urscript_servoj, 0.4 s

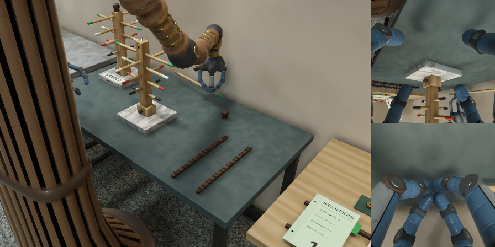R joints 7 35 -26 54 15 -86 -14, 771 -160 839, 1 1 -100, 88 48 1, 8, tips 0 -13 176, 14 -2 176, -2 14 177, -14 2 177. L joints -49 -55 42 120 64 -58 -109, 333 324 881, 24 -49 -84, 37 84 -39, 120, tips 0 70 179, 70 0 179, 0 -70 179, -69 0 179. Torso joints 557. Camera -573 -857 1657, 70 44 -56, 53 -84 1
servoj([0.1145, 0.6087, -0.4562, 0.9466, 0.2615, -1.4956, -0.2480]) # right
rq_move(245) # right
set_thumb([0.000, -0.013, 0.176]) # right
set_index([0.014, -0.002, 0.176]) # right
set_middle([-0.002, 0.014, 0.177]) # right
set_ring([-0.014, 0.002, 0.177]) # right
servoj([-0.8543, -0.9517, 0.7338, 2.0897, 1.1235, -1.0148, -1.9000]) # left
rq_move(99) # left
set_thumb([0.000, 0.070, 0.179]) # left
set_index([0.070, 0.000, 0.179]) # left
set_middle([0.000, -0.070, 0.179]) # left
set_ring([-0.069, 0.000, 0.179]) # left
set_torso([0.557])

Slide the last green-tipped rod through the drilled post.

servoj([0.1560, 0.5919, -0.4580, 1.1231, 0.2912, -1.6356, -0.3480]) # right
rq_move(255) # right
set_thumb([0.000, -0.009, 0.174]) # right
set_index([0.005, 0.000, 0.170]) # right
set_middle([-0.001, 0.003, 0.170]) # right
set_ring([-0.004, 0.000, 0.171]) # right
set_index([0.069, 0.000, 0.179]) # left
set_ring([-0.070, 0.000, 0.179]) # left
